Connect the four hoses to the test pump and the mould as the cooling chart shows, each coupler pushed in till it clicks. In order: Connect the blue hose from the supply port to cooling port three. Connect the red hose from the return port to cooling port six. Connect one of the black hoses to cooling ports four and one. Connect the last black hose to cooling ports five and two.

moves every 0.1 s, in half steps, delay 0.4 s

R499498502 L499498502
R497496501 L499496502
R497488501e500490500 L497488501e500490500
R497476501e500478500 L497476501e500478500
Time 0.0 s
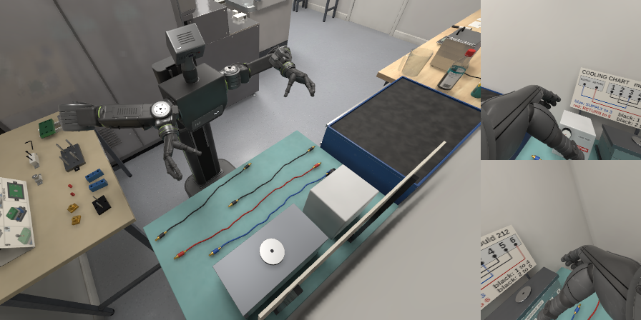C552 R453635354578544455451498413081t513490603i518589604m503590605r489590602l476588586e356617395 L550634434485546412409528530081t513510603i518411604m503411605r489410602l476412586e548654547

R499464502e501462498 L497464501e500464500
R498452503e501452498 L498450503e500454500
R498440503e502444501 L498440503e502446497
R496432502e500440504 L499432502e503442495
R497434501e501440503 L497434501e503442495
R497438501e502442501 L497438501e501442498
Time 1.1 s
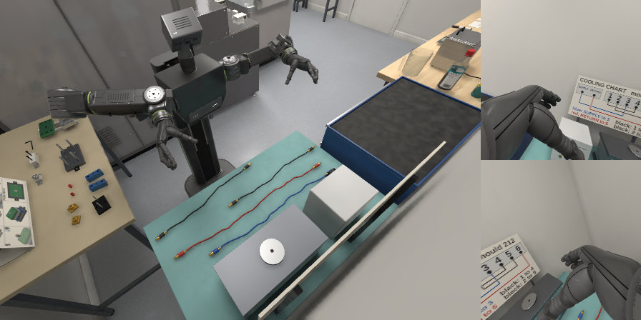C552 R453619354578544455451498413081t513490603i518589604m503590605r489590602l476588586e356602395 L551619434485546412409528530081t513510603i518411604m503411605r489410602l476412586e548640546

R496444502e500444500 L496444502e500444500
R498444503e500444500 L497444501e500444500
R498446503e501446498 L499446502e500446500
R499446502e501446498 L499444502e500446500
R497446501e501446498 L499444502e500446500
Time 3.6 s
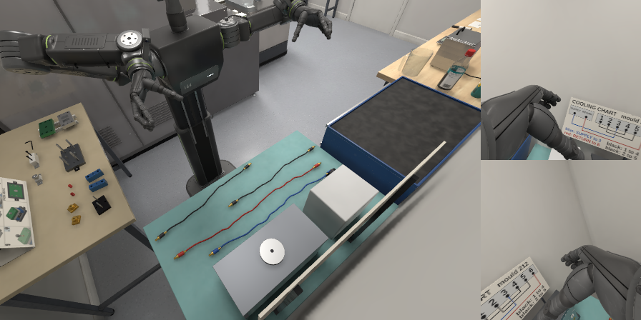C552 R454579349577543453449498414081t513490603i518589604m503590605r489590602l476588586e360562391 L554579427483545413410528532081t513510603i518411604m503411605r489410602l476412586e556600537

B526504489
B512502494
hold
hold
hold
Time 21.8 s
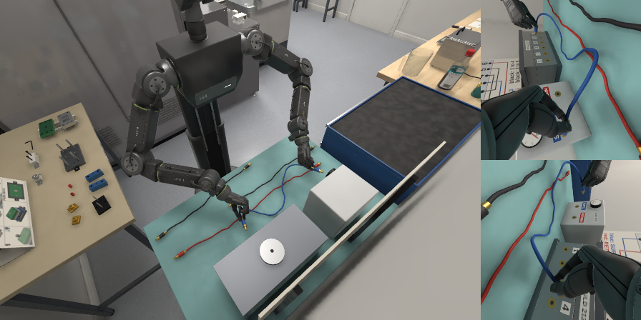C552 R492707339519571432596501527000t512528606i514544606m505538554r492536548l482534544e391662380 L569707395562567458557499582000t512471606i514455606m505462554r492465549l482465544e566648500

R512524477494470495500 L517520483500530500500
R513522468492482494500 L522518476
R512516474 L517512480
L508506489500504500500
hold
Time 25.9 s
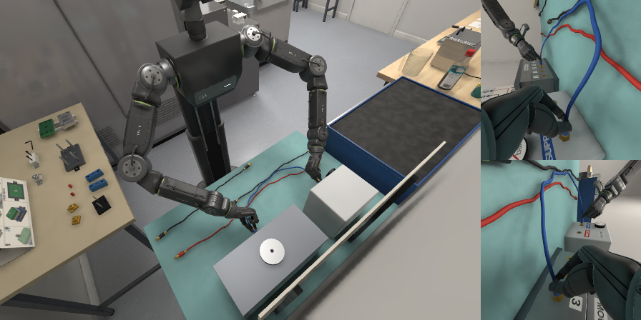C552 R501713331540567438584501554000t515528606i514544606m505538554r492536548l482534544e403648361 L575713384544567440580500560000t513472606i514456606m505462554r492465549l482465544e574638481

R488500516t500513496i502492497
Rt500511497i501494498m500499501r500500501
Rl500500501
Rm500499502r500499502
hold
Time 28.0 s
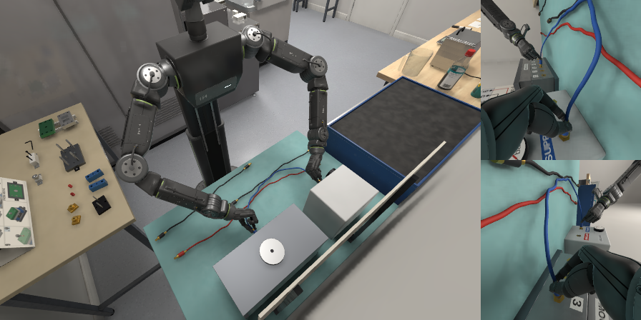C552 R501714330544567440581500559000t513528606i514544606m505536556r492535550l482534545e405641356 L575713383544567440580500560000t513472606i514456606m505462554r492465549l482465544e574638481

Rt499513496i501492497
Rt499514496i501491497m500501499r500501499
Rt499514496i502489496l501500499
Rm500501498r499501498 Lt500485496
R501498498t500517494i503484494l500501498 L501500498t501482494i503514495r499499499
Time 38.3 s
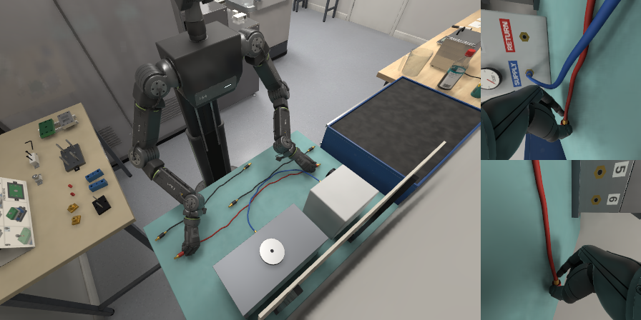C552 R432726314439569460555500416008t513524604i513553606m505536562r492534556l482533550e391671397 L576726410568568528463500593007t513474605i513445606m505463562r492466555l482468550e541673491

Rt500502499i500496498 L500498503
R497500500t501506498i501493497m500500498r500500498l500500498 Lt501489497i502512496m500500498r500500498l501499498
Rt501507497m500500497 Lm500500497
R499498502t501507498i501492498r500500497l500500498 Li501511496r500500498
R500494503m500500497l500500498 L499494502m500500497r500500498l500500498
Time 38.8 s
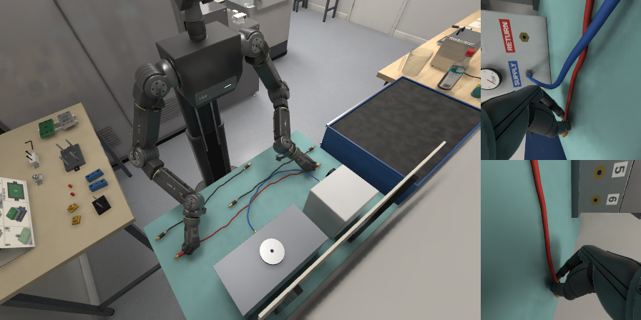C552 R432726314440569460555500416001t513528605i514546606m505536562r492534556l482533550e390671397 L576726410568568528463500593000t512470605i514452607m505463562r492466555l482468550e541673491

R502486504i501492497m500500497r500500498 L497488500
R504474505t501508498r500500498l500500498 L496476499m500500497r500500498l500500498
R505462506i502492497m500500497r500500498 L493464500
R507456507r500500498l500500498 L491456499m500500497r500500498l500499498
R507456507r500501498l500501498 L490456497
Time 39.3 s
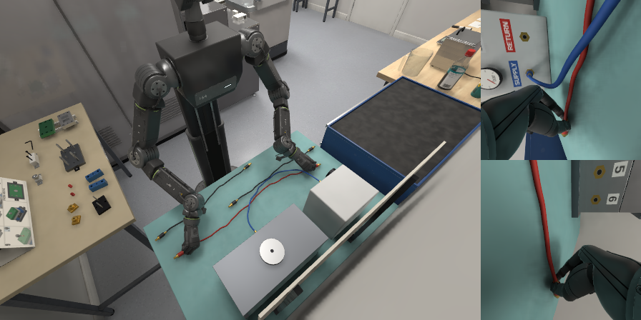C552 R432726314440569460555500416000t513528604i514545606m505536558r492534553l482533547e390671397 L576726410568568528463500593000t512469605i513453606m505463558r492466552l482467547e541673491

R505468506 L491470499
L496482499m500499499r500499499
Rm500501499r499501499
hold
hold
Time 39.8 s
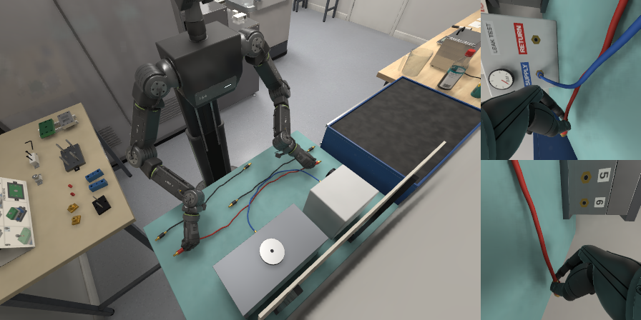C552 R433719315440569460555500417000t513529604i515545606m505537555r492534550l482534544e389670397 L574719409568568528463500593000t512469605i513453606m505463555r492466550l482466544e542672492

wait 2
R511482495501496498500e498492486 L496484492500504500500
R521464491502490497500 L492470480500508500500e492506494
R533452489504478495500 L487458471500518500500e496502495
R536452491505468494500 L480456466500528500500
R537454497506458492500 L476460465500534500500
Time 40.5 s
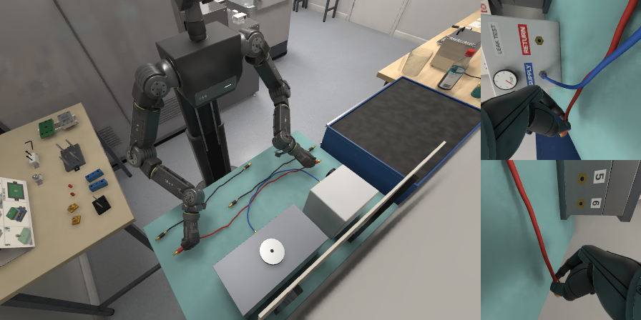C552 R434717315440569460555500417000t513529604i515545606m505538554r491535549l482534544e388670396 L574717409568568528463500593000t512469605i513453606m505462554r492465549l482466544e542672492

R536460501509454491500 L470464466498538499500
R534466505509452491500 L467472467497540500500
R534470505509450491500 L466476468499540502500
R533474506510450493500 L466480468499540502500
R533478509510450493500 L465484470500540500500
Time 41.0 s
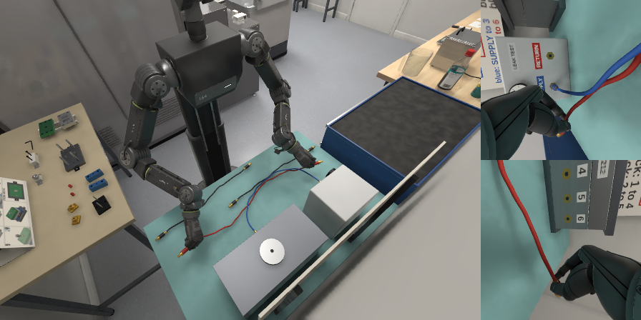C552 R441708313452573451572500430000t513529604i515545606m505538554r491535549l482534544e383664391 L570709402572567515480499598000t512469605i513453606m505462554r492465549l482466544e543671492

R530482510512450494500 L464488471500540500500
R529486511511450495500 L464492471500540500500
R529490511511450495500 L464494474499540502500
R526492512510450497500 L464498474499540502500
R525496510510450497500 L468500477499542502500
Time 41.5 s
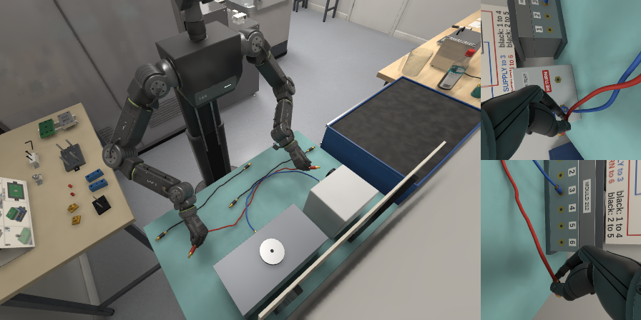C552 R448704314472578443590500456000t513529604i515545606m505538554r491535549l482534544e376657385 L564706395574567496505499600000t512469605i513453606m505462554r492465549l482466544e547669493

R522500511507450497500 L471502479499542502500
R520504510504450498500 L474506481499542502500
R519506509503450500500 L477508481499542502500
R516510505500450500500 L480510480500540500500
R513514502498450499500 L483514483500540500500
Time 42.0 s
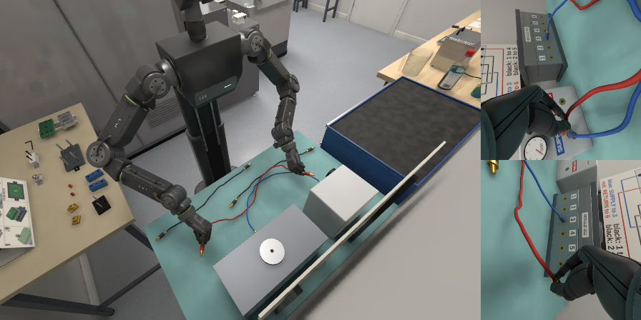C552 R455703316494582443599500490000t513529604i515545606m505538554r491535549l482534544e372645377 L557705388570568476533500594000t512469605i513453606m505462554r492465549l482466544e552665493

R511516498494452498500 L487516483500542500500
R511518495492452497500 L493516485499542502500
R512520494489452495500 L498516486499540502500
R516522495489452492500 L502518487499538502500
R517526490484458488500 L507520483502532501500
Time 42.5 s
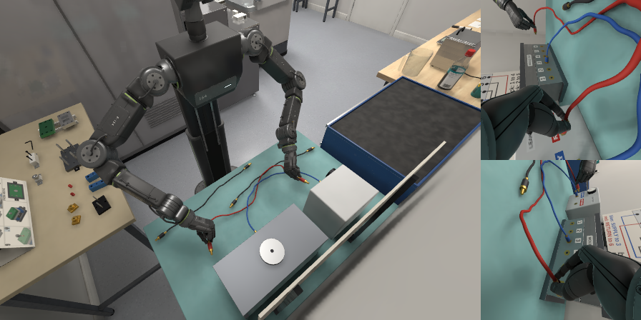C552 R460706317516582445596501528000t513529604i515545606m505538554r491535549l482534544e375634367 L552708383559567455561499579000t512469605i513453606m505462554r492465549l482466544e559659490

R518528486481468486500 L514520481502526501500
R517528483479480485500 L518516479
R515522483479490488500 L517512480500508500500
R510514490 L511506488
hold
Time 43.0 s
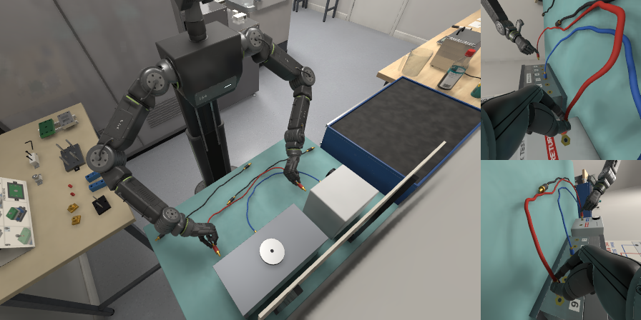C552 R463710315534577446584500554000t513529604i515545606m505538554r491535549l482534544e379640368 L551711379546568443578500563000t512469605i513453606m505462554r492465549l482466544e565652485

hold
R499498502498502499500
hold
hold
hold
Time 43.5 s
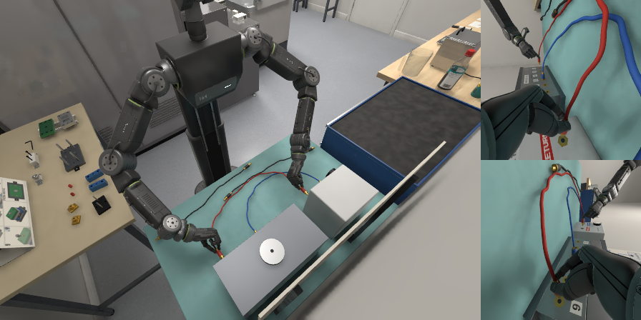C552 R466713312543569441581500559000t513529604i515545606m505538554r491535549l482534544e384649371 L554713376543568440581500559000t512469605i513453606m505462554r492465549l482466544e568648479

hold
R500498503
L498500503
R502498504
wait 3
R507498493500498500500 L507500493499500502500
R515500483 L516500485
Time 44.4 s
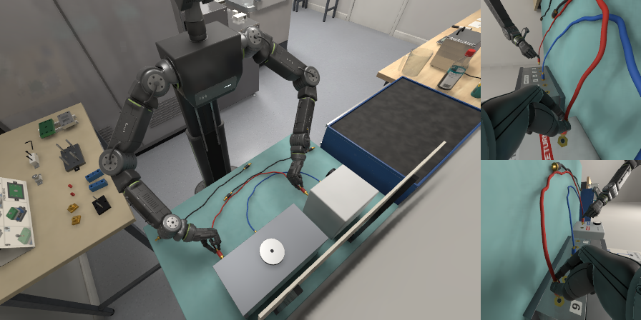C552 R466713312543568441581500558000t513529604i515545606m505538554r491535549l482534544e384649371 L554714376543568441581500559000t512469605i513453606m505462554r492465549l482466544e568648479

R517500480 L520500482
R515500483 L517500483
R511498488 L511500488
R506496492 L507498490
R506496495 L505496494
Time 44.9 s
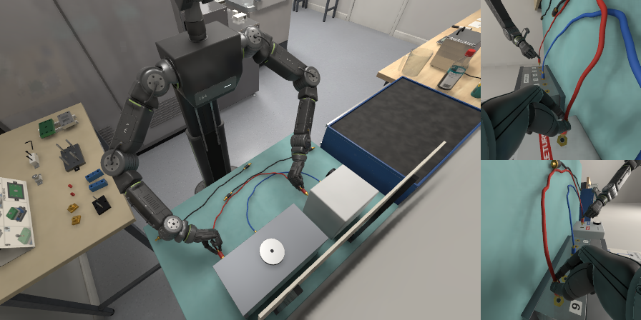C552 R468714310543568441581500559000t513529604i515546606m505538554r491535549l482534544e387650370 L555714374543568440581500559000t512469605i513453606m505462554r492465549l482466544e569647477

R507494493 L503494492
R509494494 L504496491
R509494494 L504498491
L504498491
R506498495 L505498494
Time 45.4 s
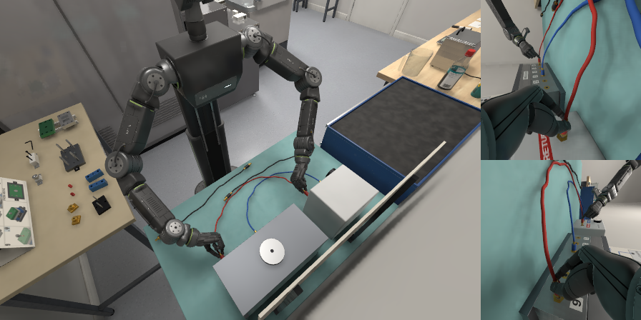C552 R469713308543568441581500559000t513529604i515546606m505538554r491535549l482534544e389650369 L557714371543568440581500559000t512469605i513453606m505462554r492465549l482466544e569646474

hold
hold
hold
hold
hold
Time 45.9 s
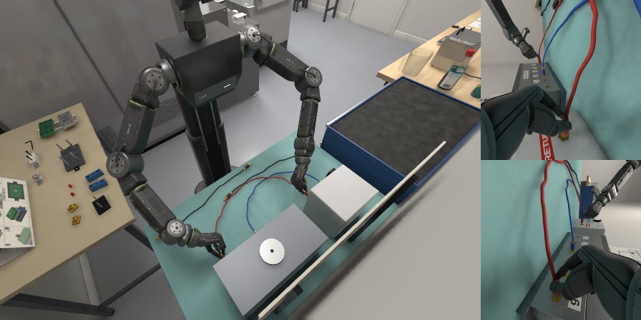C552 R470713307543568441581500559000t514529604i515545606m505538554r491535549l482534544e390651368 L557713370543568440581500559000t514470605i513453606m505462554r492465549l482466544e569645472

R500498500
Rt499510497i500490496 Lt500487496i502512496r500499499
R500498497t500512496i501487495r500501499l500501499 L504498498t500485495i502515495l500499499
R502498494m500500499 L506498495t500484494m500500499r500499498
R504498491r500501499 L509498491i503515494
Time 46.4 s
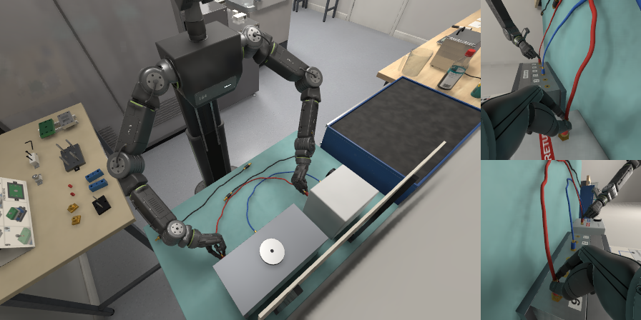C552 R471713306543568441581500559000t514529604i515546606m505538554r491535549l482534544e391651368 L558713370543568440581500559000t514470605i513453606m505462554r492465549l482466544e569645472

R508498489t500512496r500500499 L511498488t500484494i503516494l500500499
R511498485 L514500488
R512500484 L516500485
R512500484 L516500485
R513500482 L517502483
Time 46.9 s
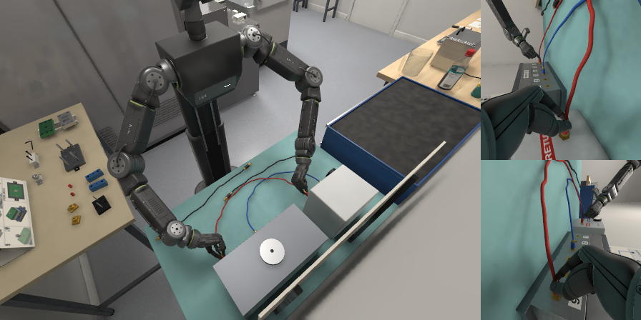C552 R471713306543568441581500559000t514529604i514545606m505538553r491536548l482535543e391651368 L558713370543568440581501558000t514469605i514453606m505462553r492464547l482465543e569645471

hold
hold
hold
hold
R502500497 L505502496
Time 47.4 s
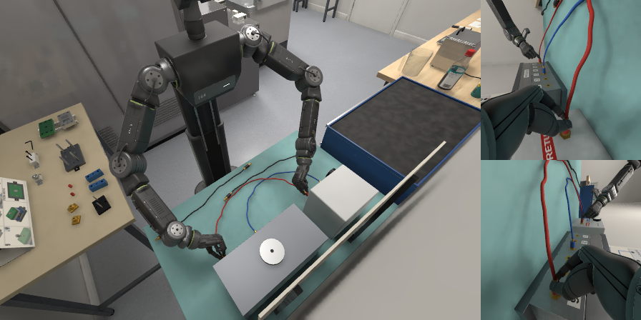C552 R471712306543569442580500559000t515529604i514545606m505538553r491536547l482535543e393651367 L559713369543568440581501558000t515469605i514453607m505462553r492464547l481465543e570643469

R499500502 L500502503
R496500505 L498502506
R495498506 L497500508
R495498506 L497500508
R495498506
hold
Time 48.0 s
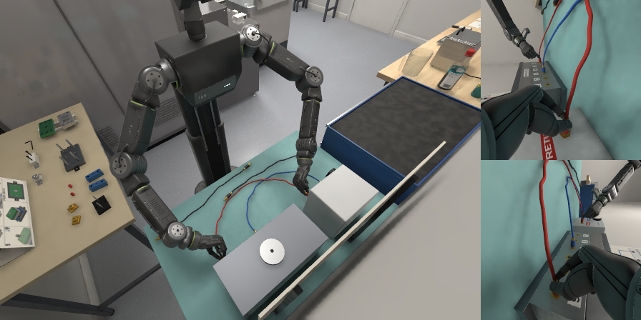C552 R472713305543568441580500559000t514529604i514545606m505538553r491536547l482535543e393651367 L559713368543568440581500558000t515469605i514453606m505462553r492464547l481465543e570644469

hold
hold
R499496504t501510497i502489496 L498498503t501487496i502514495l500500501
R500496503t500503499i500499498m500500503r500500502l500500501 L499498502t500496498i500504498m500501504r500502502l500500502
Rt500494500i499509499m500498507r500497505l500499503 L500498500t499507499i499492499m500502507r500501504l501502505
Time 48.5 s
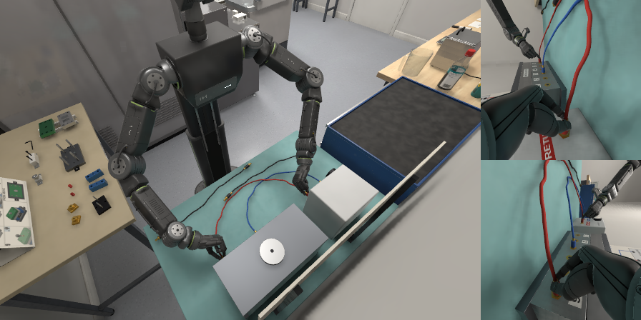C552 R471713305543568441581500559000t513529604i514545606m505538553r491536547l482535543e391651368 L559713369543568440581501559000t513469605i514453606m505462553r492464547l481465543e570645471

R500494503t500491500i498513499m500500506r500499504l501498504 L500496500t499511499i499488499m500501505r500501505l501502506
Rt500491500i499513500m500500503l500499503 L500494500t499511499i499487499m500500503r500501504
R500490503t500495500i499507500m500500502r500500502 L499490504t500507500i500493500m500500502r500500502l500500503
R496478512505500504500m500500502l500500501 L495480514t500502500i500498500r500500502
R490464527508502506500r500500502l500500501e465462487 L492468529500498500500i500501500m500500502l500500501
R487450555510510507500m500500502r500500502l500500501e439440488 L488458553500490500500m500500502r500500502
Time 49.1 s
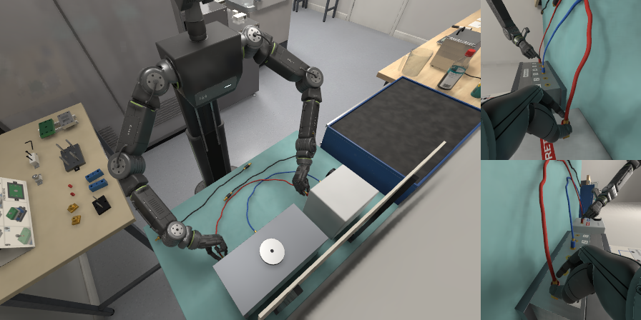C552 R471713305543568441581500559010t513523604i513555605m506537559r491534551l482534546e391651368 L558713369543568440581500559009t512476604i513445605m506464559r492465552l482467548e570644471

R490446582508520506500l500500501 L490452572500480500500
R497454586505526504500 L496458574500474500500
R500468579504528501500r500500501l501500501 L503468564500470500500r500501501
R505478568504526498500 L507478552500470500500
R513484571505526496500 L510486551500466500500
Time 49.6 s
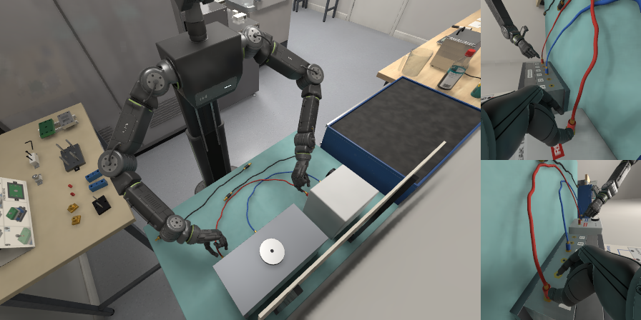C552 R470707310539572442582501557016t513520604i512559605m506536562r491534554l481534548e386646367 L557708374544568442579500561015t512480604i513441605m506464562r492466555l482467550e571644476

R518486580505532496500l500499501e475570566 L511488557498462499500
R517486589501540498500 L514488569498456499500
R512488593498548499500 L516490581498452499500
R510492596496552499500 L519494586500450500500
R513496598496554499500 L521500587500448500500
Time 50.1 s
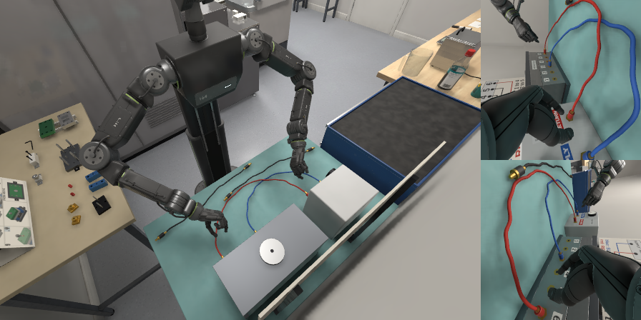C552 R471702325527574439591500541016t513520604i512559605m506536562r491534555l482534549e377635366 L558703386555569453565500576015t512480604i513441605m506464562r492467556l482467550e567649492

R516502601496554499500 L522504585500448500500
R519506600497554500500 L522508582500448500500
R519510600497552500500 L522510582501448498500e471510540
R519514600497552500500 L520514581501448498500e471512533
R518516597496550502500 L518516577501448498500e471514526
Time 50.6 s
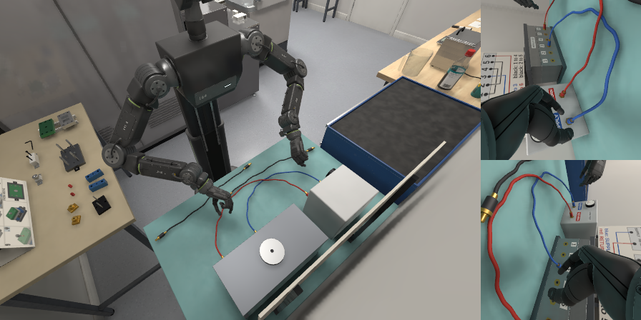C552 R474701345508574433599500511016t513520604i512560605m506536562r491534555l482533550e376657387 L562701403567569473537501593015t512480604i513441605m506464562r492467556l482467550e561653505

R517518592496550502500 L517518572500446500500
R518522585498550503500 L516520566500446500500
R517524579498550503500 L514522559500448500500
R516526571498548503500 L511524553503450500500e449540502
R514524559498544503500 L508524543503452500500e437548499
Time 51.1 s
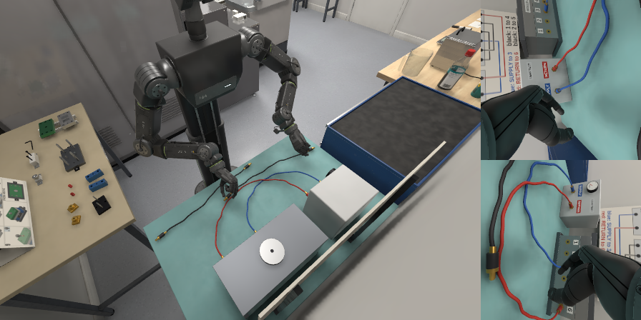C552 R477703364483573434597499475016t513520604i512560605m506536562r491534555l482533550e388675415 L567704419572569498502501600015t512480604i513441605m506464562r492467556l482467550e555655514

R510524547498538503500 L506526536503458500500e429552496
R507528537496528502500 L503528527503468500500e429546496
R504528528496520502500 L500528520502478501500e440536498
L499520512
L498510506500494500500
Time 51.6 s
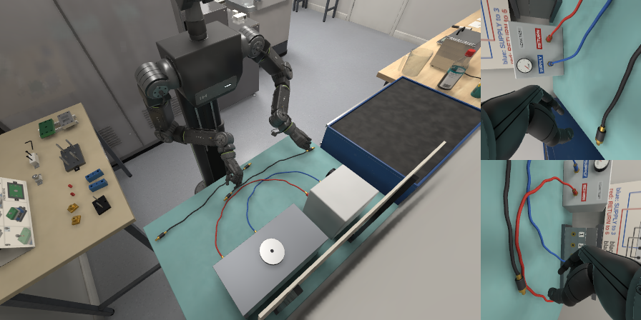C552 R479708378461572442583500444016t513520604i512560605m506536562r491534555l482533550e404679438 L571708431568570523467501594015t512480604i513441605m506464562r492467556l482467550e546661516

hold
hold
hold
hold
hold
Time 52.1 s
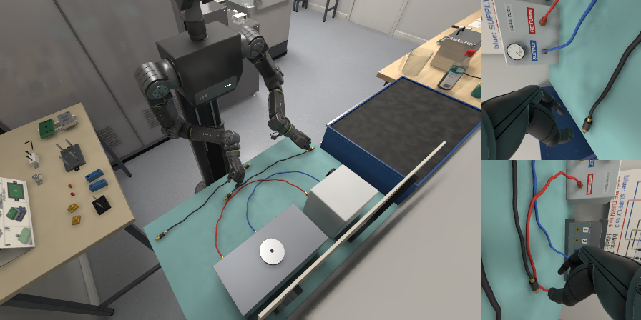C552 R480712383454570446576500435016t513520604i512560605m506536562r491534555l482533550e411678444 L571713435564570532455500590015t512480604i513441605m506464562r492467556l482467550e536667516

R497502498 L497498498
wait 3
R490514497t500501500 L503514502e484506501
R481530496t500504500i500497500 L508530506e473512500
R476550492 L513548509501500498500e471514499
R476558492t500504500i500497500 L513556509
R481556491t500502500i500497500 L511554508
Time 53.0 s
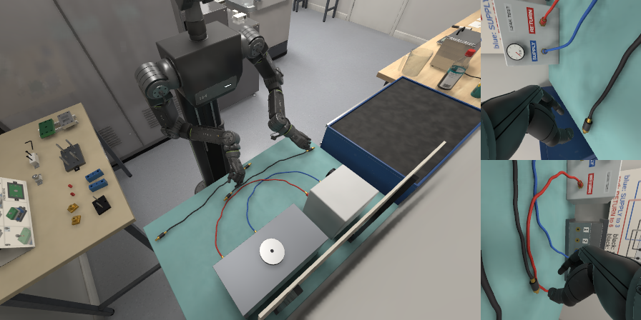C552 R480712383454570446576500435016t513520604i512560605m506536562r491534555l482533550e411679444 L571713435564570532455500589015t512480604i513441605m506464562r492467556l482467550e536668516

R487546493t500502500 L509544504
R492534494t500500501i500500501 L506534505
R494524495t500501500i500499500 L505524504
R495514496t500507498i501493498m500500499r500500499l501500499 L500514503
R496508499t500500499i500498500m499500500r500499500l501500500
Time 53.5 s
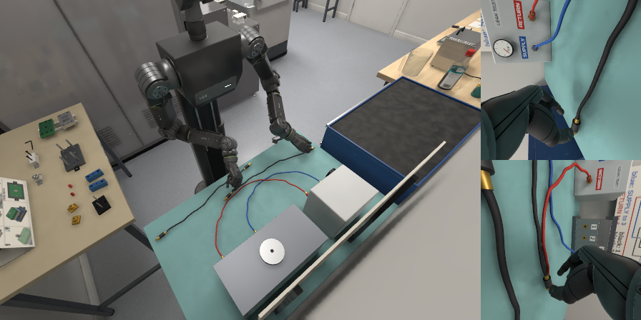C552 R476721381454570445576500435010t513524604i513556605m506536562r491534555l482533550e408679442 L574721436565569533455500589015t512480604i513441605m506464562r492467556l482467550e531670515

Rt500498500 L497502500
Rm500500501r500500501
hold
hold
R501498498501508498500 Lt500496500i500505500
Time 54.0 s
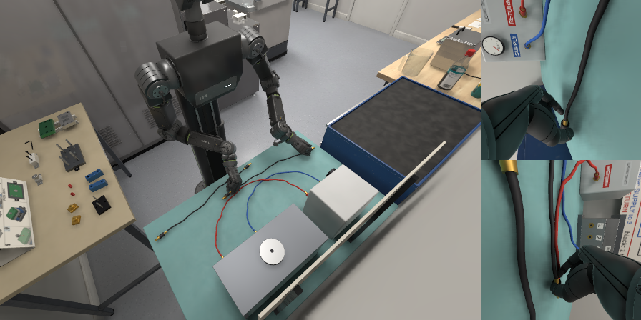C552 R475726381454570446576500435003t513528603i513552604m505536562r492534555l482533549e407679441 L575726437565569532455500589015t512480604i513441605m506464562r492467556l482467550e531671514

R504498498501512498500t500502500i500497500 L497498500
R504498495501518498500t500504500i501494500 L497498500498502499500t500496500i500505500
R501498496500518500500 L499498502t500496500i500505500
Rt500504500i501494500 Li500505500
Rt500503500i501494500 Lt500497500i500505500
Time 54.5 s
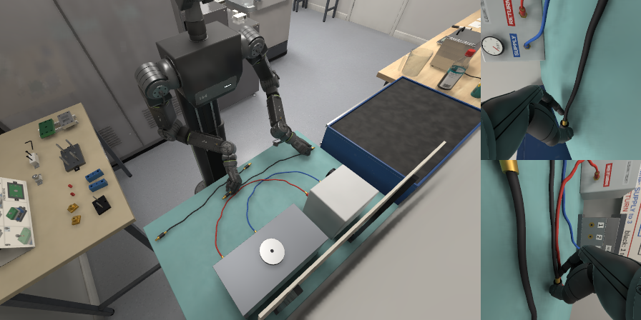C552 R475726380453570447574500433008t513525604i513554606m505536563r492534556l482533550e409679441 L575726437565569532455500589011t512478604i513444605m506464562r492467556l482467550e531671514

Rt499504500 Lt500496500i500505500
Rt500503499i500495498m500500499r500500499 Lt500496500i501505500
R496500499t501505498i501494497m500500497r500500497l500500498 Lt500496500i501506500
Rt501508498i501493497 Lt500499500i500503499
Ri501492498m500500497l500500498 L500500500t501495498i501506497m500499498r500500498l500500498
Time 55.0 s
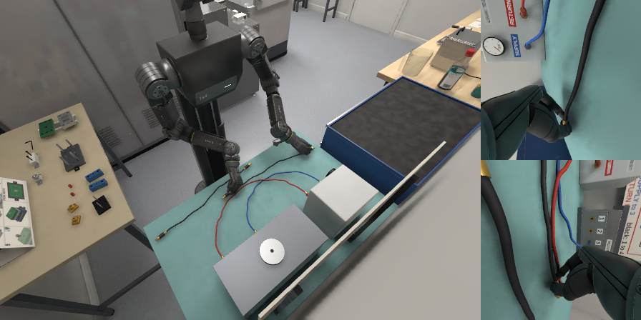C552 R476726380449570451569500427001t513529605i514547607m505536563r492534556l482533550e412679442 L575726437565569531456501590003t512473604i513451606m506464562r492467556l482467550e531670515

Rm500500497r500500498l500500498 Lm500500497
R500496500i501491497r500500498 L499494502t501491498i501507498r500500497
R500488500m500500498r500500498l500501498 L496486499t501492499m500500497l501500498
R502476504m500501498r500501498 L494474498r500500498
R504464505i501491497 L491464496r500499498
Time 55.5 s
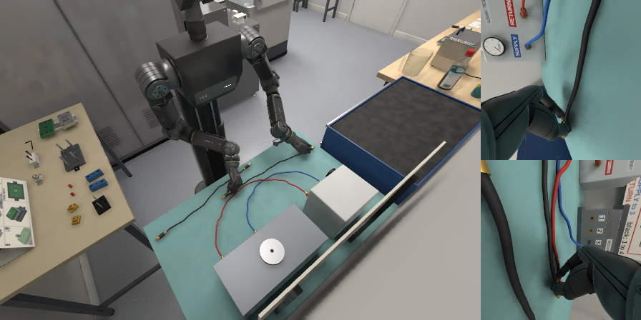C552 R475726380449570451569500427000t513529605i513546606m505536559r492534553l482533547e412679442 L575726437565569531456501590001t512472604i514454605m506463561r492467554l482467549e531670515

R504456508l500501499 L490456497
R505458506t501508498m500500499r500501499 L490456497500500500500
R504468505i502490497 L491468499i501508498l500499499
hold
Rr500500499
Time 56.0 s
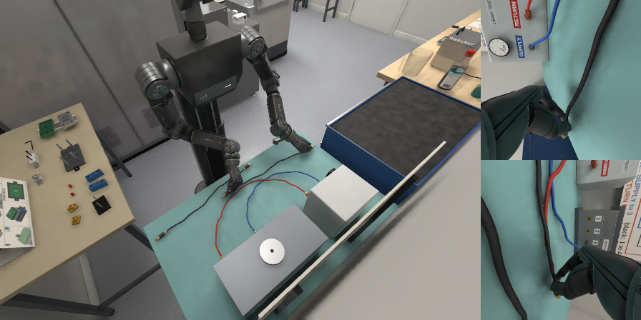C552 R476722380449571451569500427000t513529605i513546606m505537556r492534550l482534545e412679443 L574723436565569531456500590000t513471605i514454606m506463558r492466551l483467547e531670515

Rt500510497m500500499
Ri501490496l500500499
R497500500r500501499
R501494491 L495492489
R508484479501498498500e506506475 L491482471500502500500
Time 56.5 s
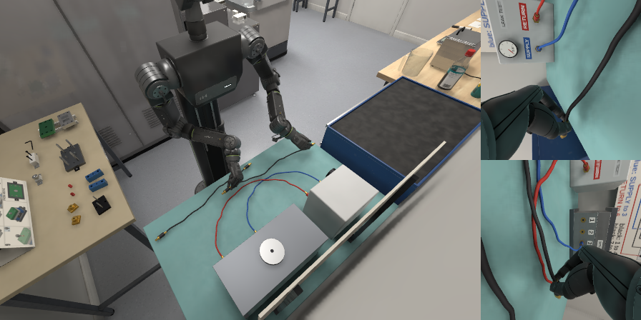C552 R477717381449571451569500427000t513528605i514545606m506537555r492535549l482535545e413679444 L573718436565569531456500590000t513471605i514454606m506463558r492466551l482466546e532669516

R516470457501492498500e504510454 L483470445500508500500
R521460436504482498500e499512440 L470460419500518500500
R524456423505472496500e492512430 L455456398500528500500
R520456418506462495500e476510414 L441458388500536500500
R518460421506458495500e465506405 L431462383500542500500
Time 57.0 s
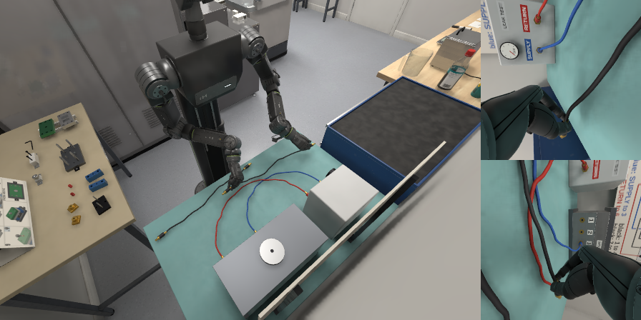C552 R478716379449571451569500428000t513529605i514546606m506537554r492536548l482535544e413679443 L573716434565569531457500590000t512471605i514454606m506463558r492466551l482466546e531670515

R511464424506456495500 L423468385500544500500
R507470429506454495500 L417474386499544502500t501491497i502509497
R504476434506454495500e457490419 L415478389499544502500t501490497i502510497m500500499
R501480437506454495500e455484418 L411484391499544502500m500500498r499499499l500500499
R500484438508454496500 L408486391497546500500t501489497i501511496r499499498
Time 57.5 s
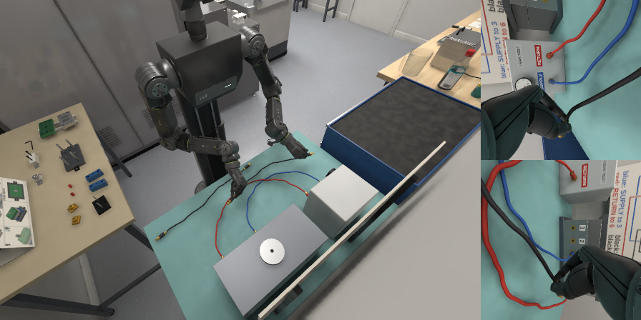C552 R483708364462574444583501444000t512529605i514546606m506537554r492536548l482535544e411681429 L563709413570569517476500597000t512471605i514454606m506463558r492466551l482466546e533674504

R496488440507454497500 L406490395498546499500m500499498l500500498
R494492444507452497500 L406494397498548499500e502498425
R492496447507450497500 L408498401499550502500
R491500451506450499500 L413502409499550502500
R490504456504450498500 L419506417499550502500
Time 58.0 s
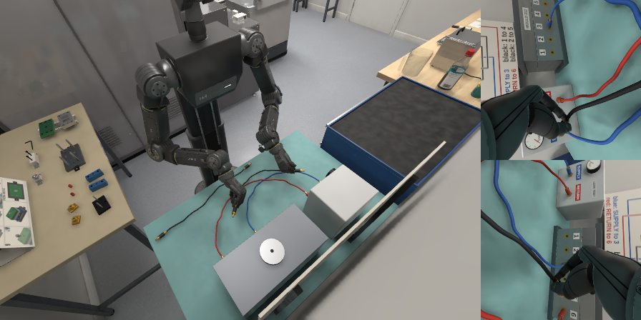C552 R484704350483577439596501474000t512529605i514545606m506537554r492536548l482535544e402679411 L546705389572569495507500600000t512471605i514455606m506463556r491465550l482466545e532677489

R492508460503450500500 L426510424499550502500
R491512464501450498500 L436514431500550503500
R492516467498450499500 L445516440500552503500
R494520471497450498500 L459518448500550503500
R496524472495450496500 L470520456499550502500
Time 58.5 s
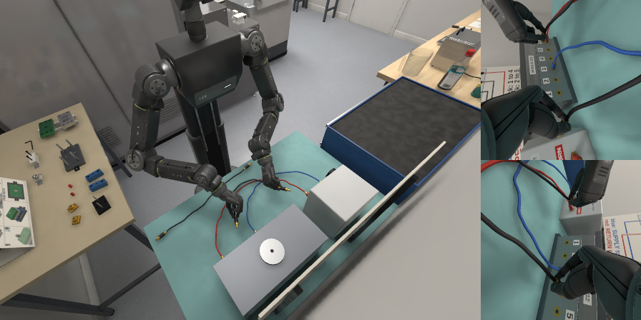C552 R484704339507579440599500512000t512529605i514545606m506537554r492536548l482535544e389666387 L526705368566569469543500591000t512471605i514454606m506462555r491465549l482466544e532676472

R497526473494452495500e509442437 L483522463499548502500
R501528471490458493500e518462454 L493524468499544502500
R507528470489468492500e524486473 L505522469500534503500
R514526471485480489500 L514520471
R514520478487490491500 L518516476
